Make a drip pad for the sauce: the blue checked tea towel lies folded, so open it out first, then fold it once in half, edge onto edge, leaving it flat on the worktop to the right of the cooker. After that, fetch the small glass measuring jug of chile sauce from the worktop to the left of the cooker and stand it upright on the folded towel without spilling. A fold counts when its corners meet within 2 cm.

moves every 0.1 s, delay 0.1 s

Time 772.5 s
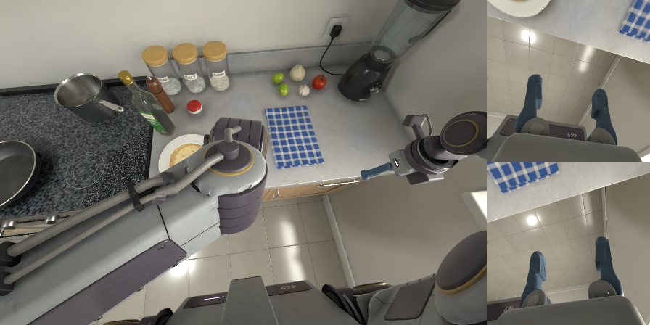C568 R584597283500600500599500512072e542527240 L497592276500600500599500512072e453528232 E493569

hold
B504498500
B514492500
B528485500
B540478500
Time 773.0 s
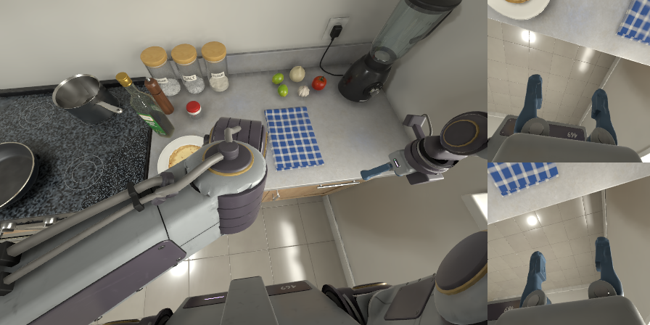C568 R584598282500600500599500512072e542527240 L497592276500600500599500512072e453528232 E493569

B547474500
B549473500
B546475500
B539480500
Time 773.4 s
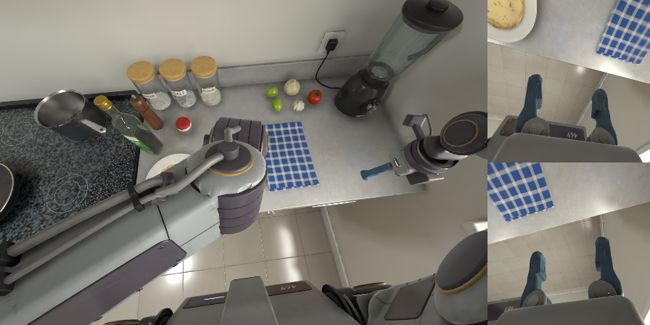C568 R584597283500600500599500512072e541527237 L497592276500600500599500512072e452528229 E493569

B527486500
B513493500
hold
hold
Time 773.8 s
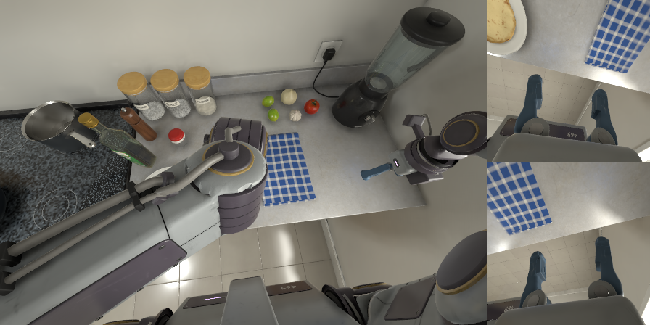C568 R584597283500600500599500512072e542527240 L497592276500600500599500512072e453528232 E493569

hold
hold
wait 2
Re504497495
Re507495491
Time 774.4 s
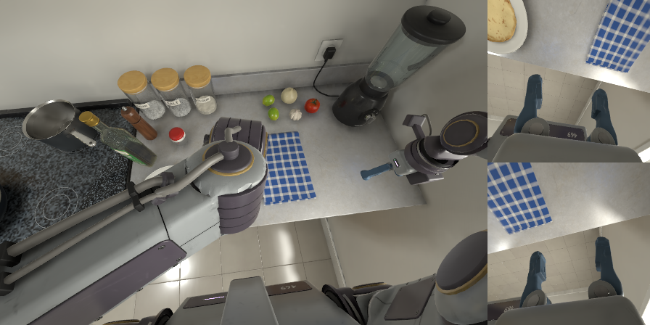C568 R584597283500600500599500512072e542527240 L497592276500600500599500512072e453528232 E493569

R499501500500501500500 L499501500500499500500
R495503500500503500500 L496502500500496500500
R490506500500508500500e497498494 L492504500500492500500
R484510499500513500500 L487506500500487500500
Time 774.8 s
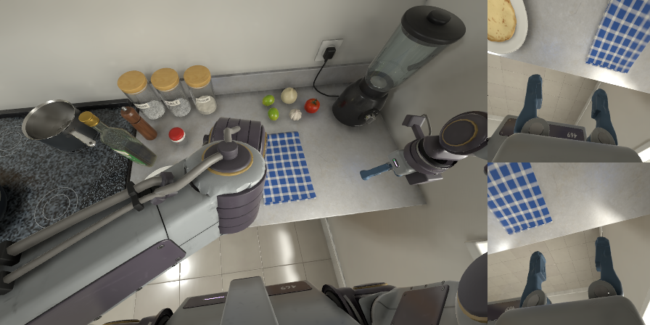C568 R583598283500600500599500510072e543525237 L496593276500600500599500515072e452528233 E493569

R479513499500517500500 L482508499500483500500
R475516499500520500500 L479510499500480500500
R473517499500522500500 L477510500500478500500
R472518498500523500500e492500493 L476511500500477500500
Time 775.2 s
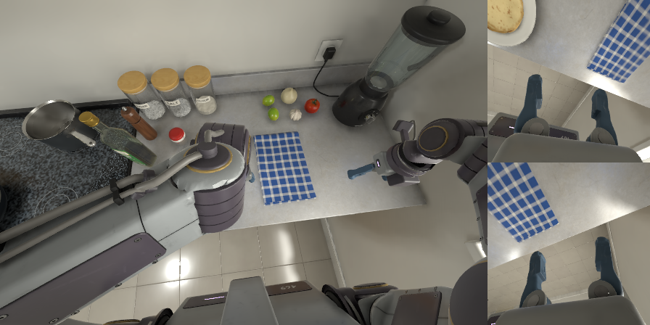C568 R577602282500600500600500493072e541525236 L491595276500600500595500531072e447528234 E493569

R472518498500523500496e497498491 L476511500500477500496
R472518498500523500500e501497490 L476511499500477500500
R471518499500523500490e501498493 L476511499500477501490
R469519499500523500500e499499496 L474512500500477501500
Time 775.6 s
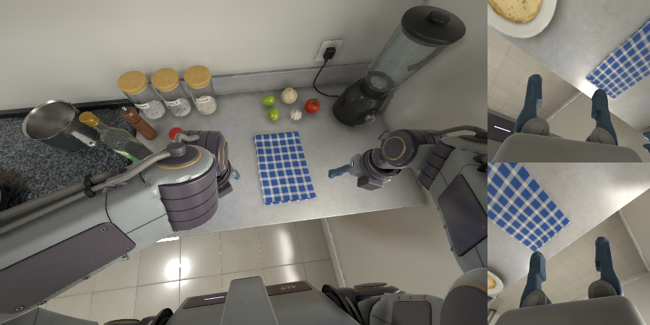C568 R567608282500600500594499466072e539525233 L483599276501600500583499555070e439530235 E493569

R468520499501523500484e498500499 L473512500500477500492
R466522498501523501500e501499500 L472513500500477500500
R466522498501523501489e507499502 L471514499500478500492
R465522498500523501500e512498504 L471514499500478500500
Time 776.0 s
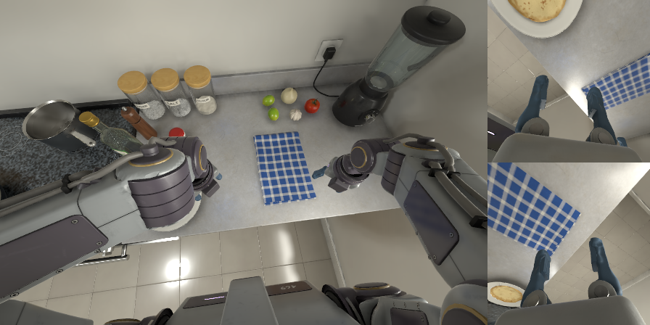C568 R557615281501600500581499442056e538525232 L474603276500600500565500576056e432532236 E493569

R465521498500522500492e511500508 L471513499500477500492
R465522498500522500500e509501511 L471513500500477500500
R465522498501523500492e506503514 L471514500499477501492
R465522499501523501500e505505517 L471514500499477501500
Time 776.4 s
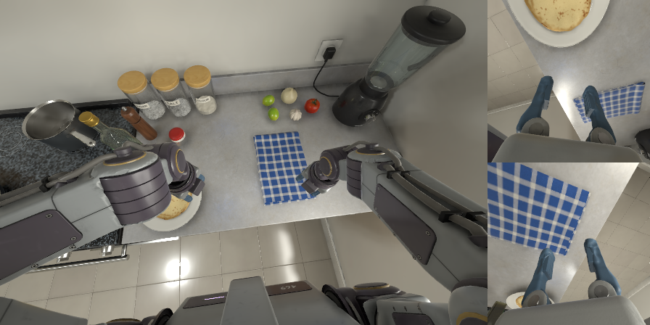C568 R545623281501600499563499423044e542525235 L464608276501600500542499591044e423535236 E493569

R465521499501523501493e502507519 L471514500500477500493
R466522499500523501500e498509520 L471513499500477500500
R466524498500522500500e498512523 L473513499500479500500
R468528498500520500500e494515526 L476511500500482500500
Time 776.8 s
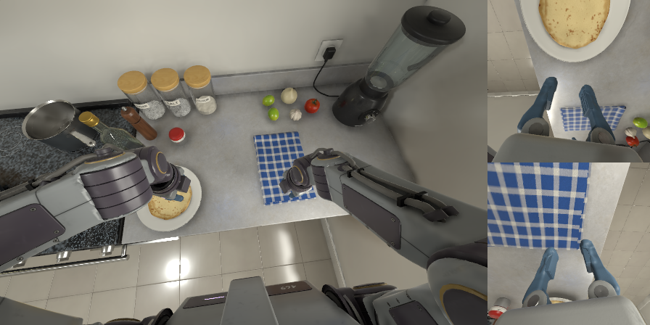C568 R531631280500600500537499407033e542529243 L453613275500600500513500599033e415539235 E493569

R471532498501517500500e492519529 L482508500500486500500
R476537498501514501500e492523532 L488505500500491501500
R482537498501511501500e491524530
R488531498500507501500e491521523
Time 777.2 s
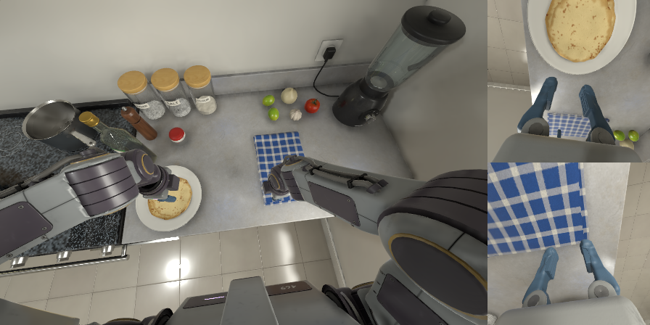C568 R522643280500600500517500402033e539536254 L447616275500600500497500600033e412540234 E493569

R492521498500504500500e492515514
hold
R499504500 L500500500
hold
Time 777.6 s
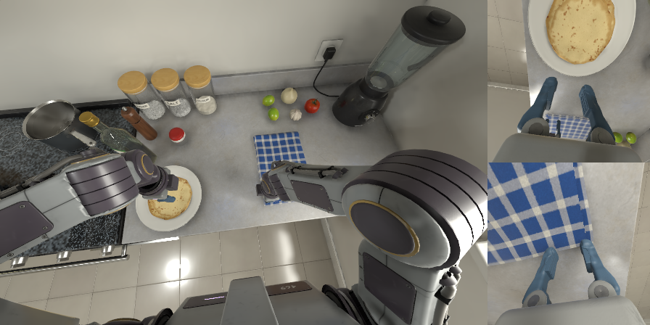C568 R519650279500600499512499401033e537540257 L447616275500600500497500600033e412540234 E493569

hold
R500500500
hold
R502501500
R504503500
R504504500
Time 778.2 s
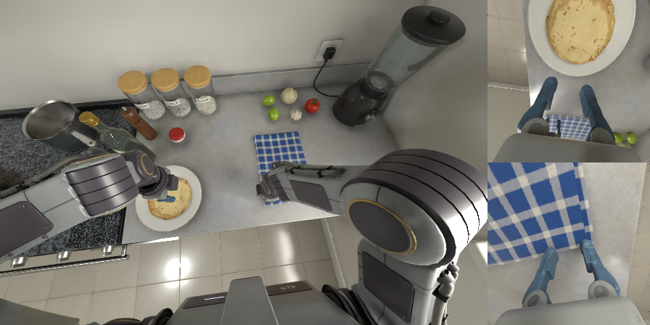C568 R520650279500600500512500401033e537540258 L447616275500600500497500600033e412540234 E493569

R503505500
R502505500
R501506500
R500506500
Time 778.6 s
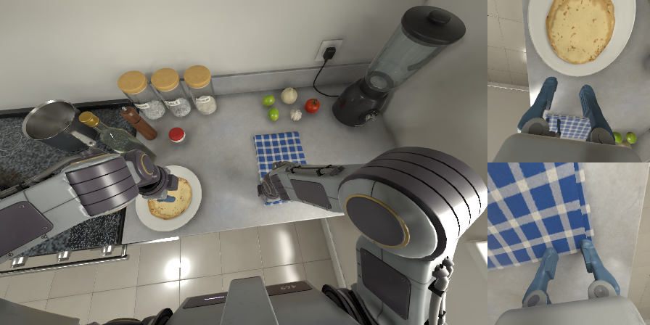C568 R520652279500600500512500401033e537541259 L447616275500600500497500600033e412540234 E493569

R500506500
R500506500
R500506500
R500505500
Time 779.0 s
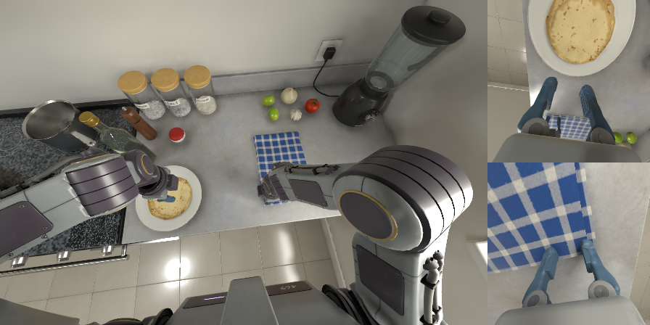C568 R521654279500600500512500401033e537542260 L447616275500600500497500600033e412540234 E493569

R500500500
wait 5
R499501501500500500494
R499501502500500500490
R499501503500500500490
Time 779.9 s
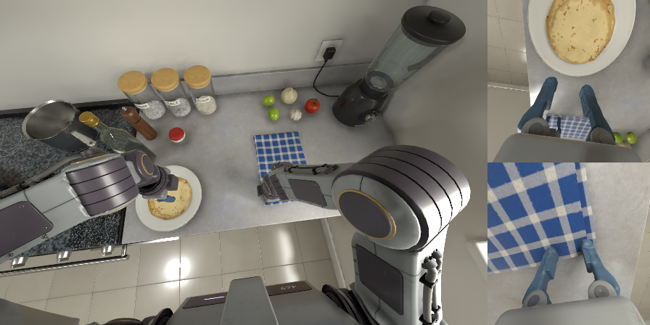C568 R520654279500600500512500401033e537542260 L447616275500600500497500600033e412540234 E493569

R499501504500500500490
R499501505
R499501505
R499502506500500500490
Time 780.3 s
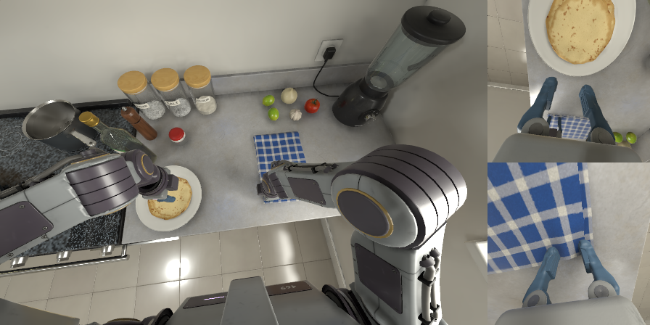C568 R520654281500600500512500401025e536543260 L447616275500600500497500600033e412540234 E493569

R499501506500500500490
R499501505500500500491
R500501502500500500493
R500501500500500500495
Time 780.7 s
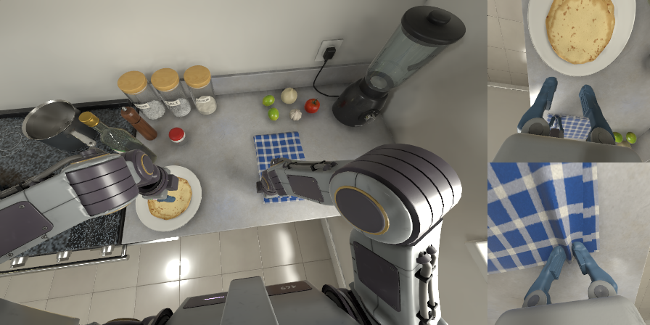C568 R520654283500600500512500401006e537544261 L447616275500600500497500600033e412540234 E493569

hold
hold
hold
R502496500
R505490501
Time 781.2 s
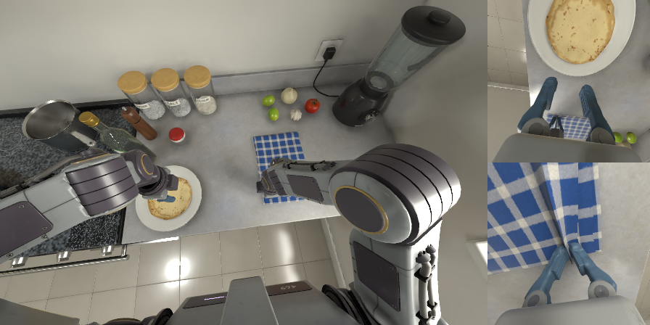C568 R520654282500600500512500401003e536544261 L447616275500600500497500600033e412540234 E493569

R511482506
R517476512
R523474521
R528476528
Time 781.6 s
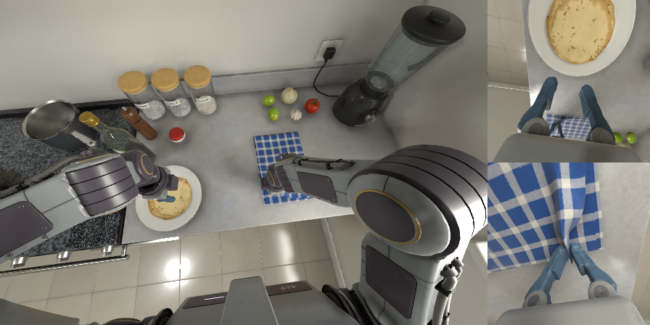C568 R524648285500600500512500401002e540540259 L447616275500600500497500600033e412540234 E493569

R531484536
R533493539
R532504539
R529512536
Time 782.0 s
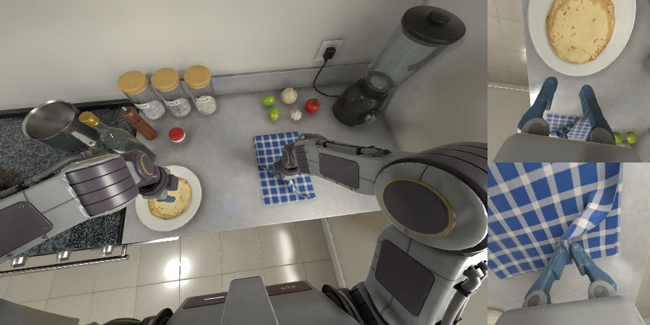C568 R534643297500600499512499401002e547538259 L447616275500600500497500600033e412540234 E493569

R523514528501500500500
R516512520501500500530
R509507511
hold
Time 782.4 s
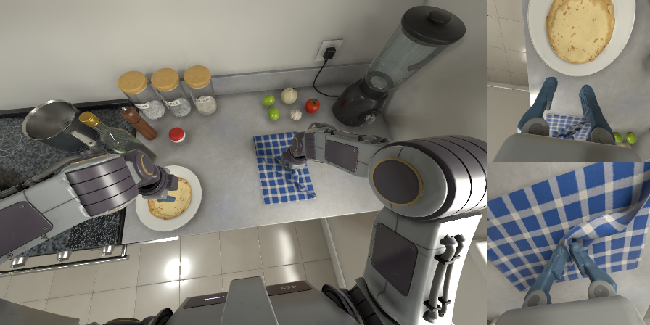C568 R542647306500600499512499401005e550544265 L447616275500600500497500600033e412540234 E493569

hold
hold
hold
R499499500
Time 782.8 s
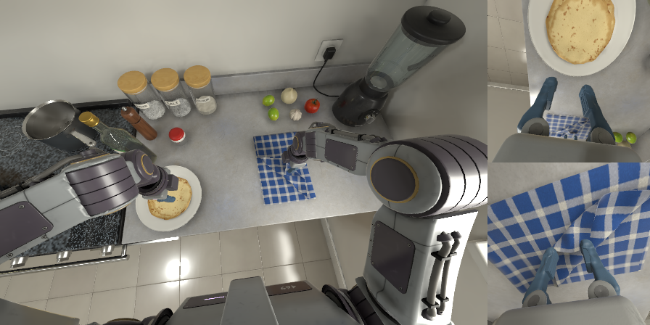C568 R542647307500600500512500401033e551545266 L447616275500600500497500600033e412540234 E493569

R498493497
R494486493
R488479484
R480477475
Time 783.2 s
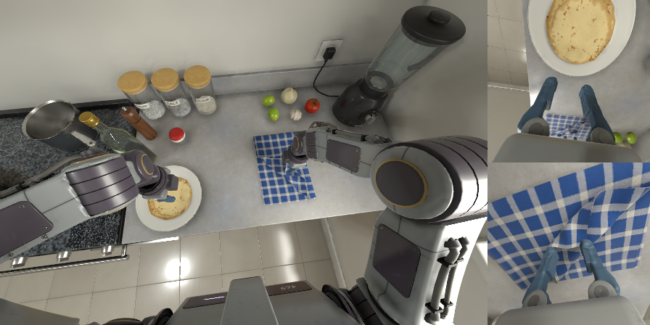C568 R540644304500600500512500401033e550542263 L447616275500600500497500600033e412540234 E493569

R472482465
R466491457
R463502453
R464511454
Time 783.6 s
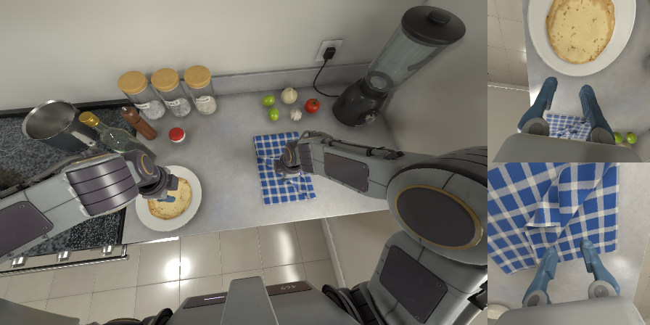C568 R530639291500600501512501401033e546535256 L447616275500600500497500600033e412540234 E493569

R470521461
R477528470e477512505
R485528480
R491523489
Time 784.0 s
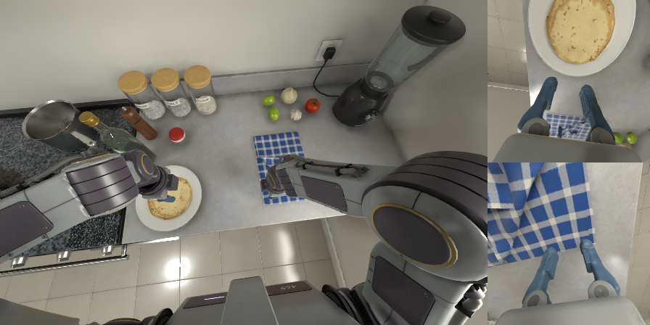C568 R522646281501600500512500401033e541537256 L447616275500600500497500600033e412540234 E493569

R496514495
hold
hold
hold
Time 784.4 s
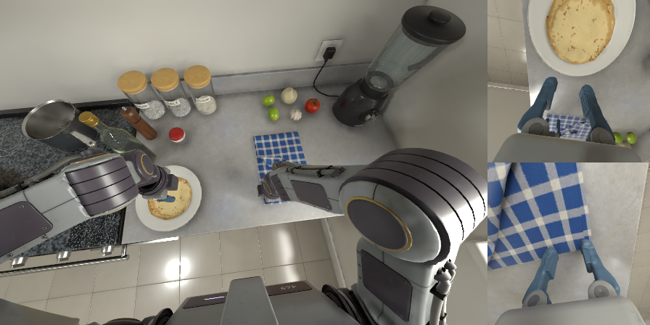C568 R520651279500600500512500401033e537540258 L447616275500600500497500600033e412540234 E493569

hold
R500501500
R500504500
R500506500
R500506500
R500506500
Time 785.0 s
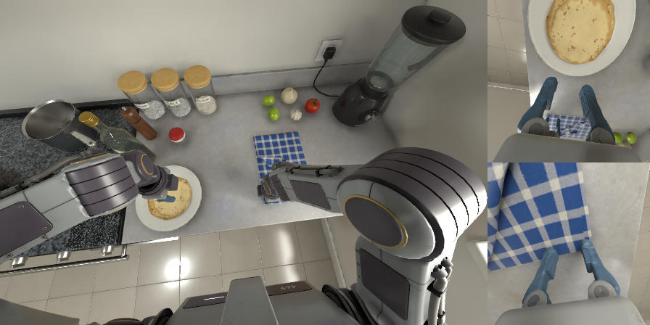C568 R520652279500600500512500401033e537541259 L447616275500600500497500600033e412540234 E493569

R500505501
R500505500
R500505500e502504506
R500506500e504505507
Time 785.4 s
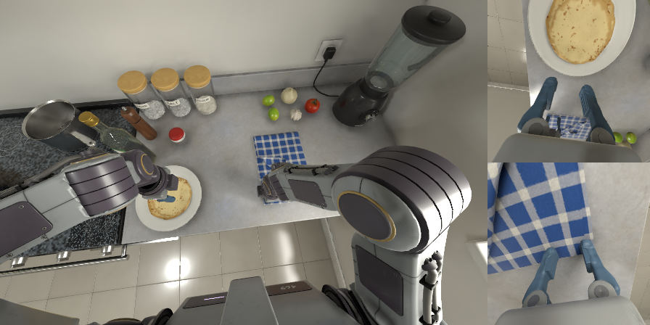C568 R520654279500600500512500401033e536542260 L447616275500600500497500600033e412540234 E493569

R500500500e499500499
Re497499497
hold
hold
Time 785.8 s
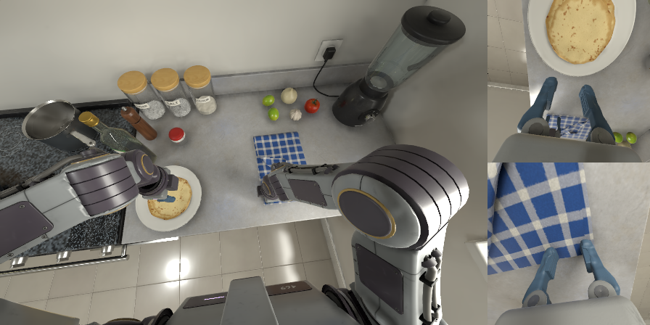C568 R520654279500600500512500401033e536543260 L447616275500600500497500600033e412540234 E493569

hold
hold
R499501502500500500490
R499501503500500500490
R499501504500500500490
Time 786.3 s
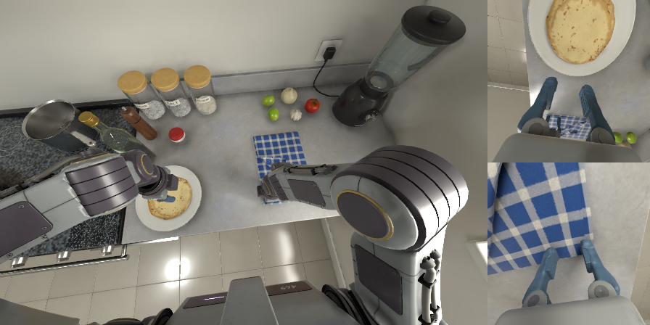C568 R520654279500600500512500401032e536543260 L447616275500600500497500600033e412540234 E493569

R499501504500500500490
R499501504500500500490
R500501505500500500490
R499501506500500500491
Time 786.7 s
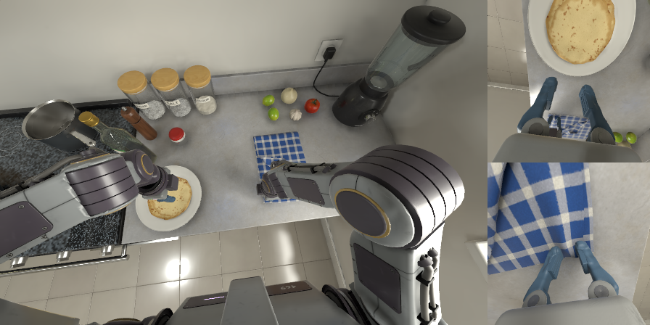C568 R520654281500600500512500401015e536543260 L447616275500600500497500600033e412540234 E493569

R499501506500500500494
R499501505500500500495
R500501502
hold
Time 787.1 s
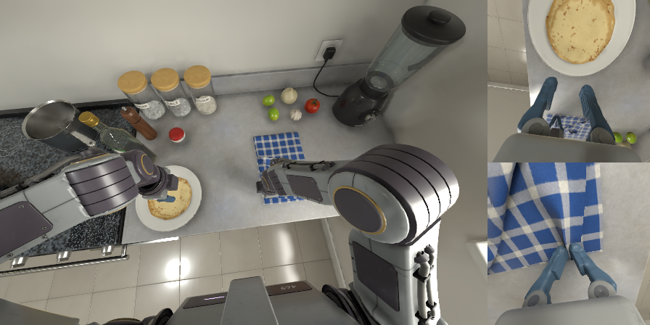C568 R520654283500600500512500401002e536544261 L447616275500600500497500600033e412540234 E493569

hold
R502494502
R504487505
R508475511500499500500 L503501500500500499500
R513466516500497500500 L508502500500500497500
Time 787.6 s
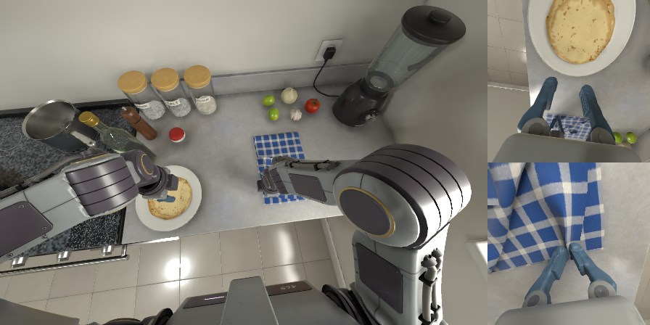C568 R521650284500600500512500401002e538541260 L447616275500600500497500600033e412540234 E493569

R519462523500492500500 L520506499500499493500
R524463528500487500500 L532510499501498490500
R527466533500481500500 L543514499501498486500
R530469535500478500500 L551515499502498483500
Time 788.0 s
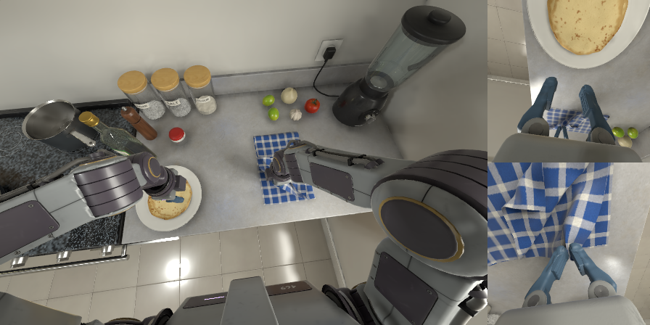C568 R528638293500600500525500403002e544535255 L456619275510600501496500600033e411543237 E493569

R532470537500476500500 L555516499501497481500
R532470537500476500500 L556516499501497480500
R532471537500476500500 L556517498501497480500
R532471537500476500500 L556516498502497480500
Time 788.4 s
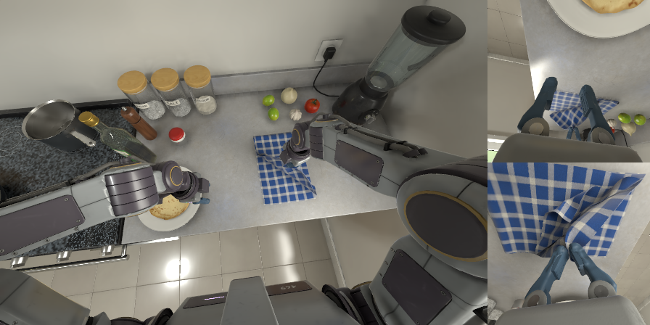C568 R537629304499600500548500412002e548534255 L472624275528596502493500600033e411547242 E493569

R532472537500476500500 L556516498502497480500
R531472536500476499500 L557516499502497481500
R527476531500476499500 L557519500501498483500
R522481525500476499500 L557522501501498486500e525530530
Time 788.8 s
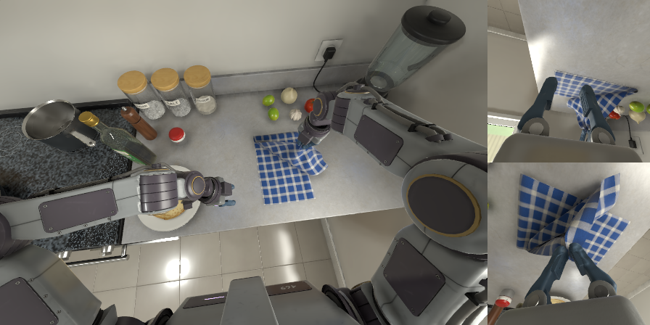C568 R549618318500600499573500432002e552537258 L494630275549587505490500599033e416557252 E493569

R514488516501477500500 L558527503501499490500
R507494509501478500500 L557532504
R503497504501481500500 L552536504
R501499501500486500500 L544537504
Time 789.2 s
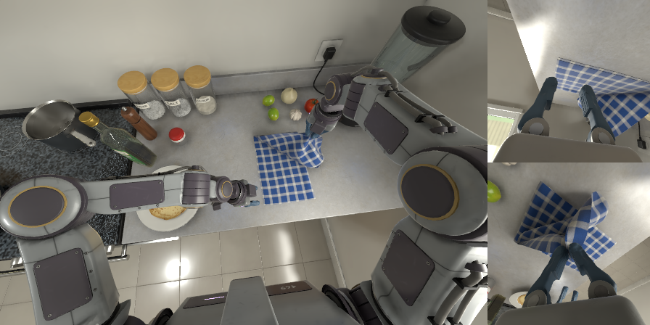C568 R553615322500600500587500451002e553538260 L510639276556583506489501599033e426564260 E493569

R500500500500492500500 L532532503
R499501500500496500500 L520524502
L510514501
R500500500
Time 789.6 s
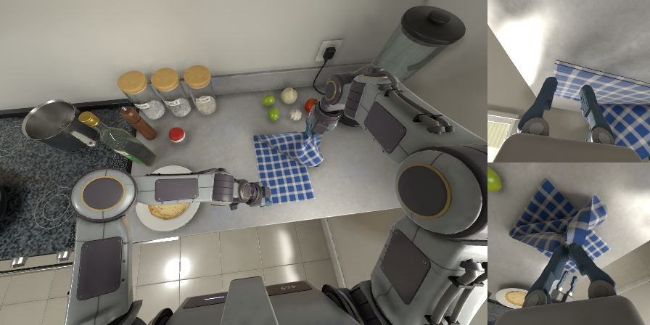C568 R553615322500600500592500461002e552538260 L521650277556582506489501599033e439573266 E493569

hold
hold
hold
hold
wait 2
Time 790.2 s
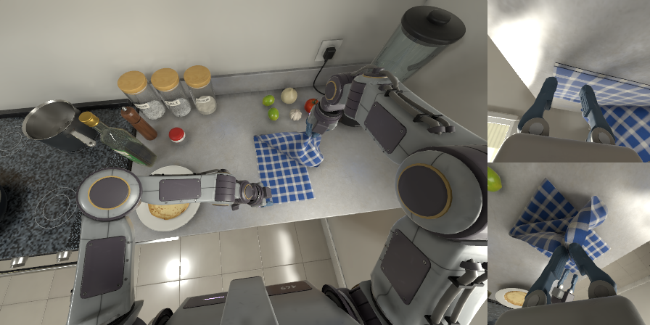C568 R553615322500600500592500460002e552538260 L522650277557582506489500599033e440574266 E493569

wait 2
L500502501
L501504501
L501506501
L501506500
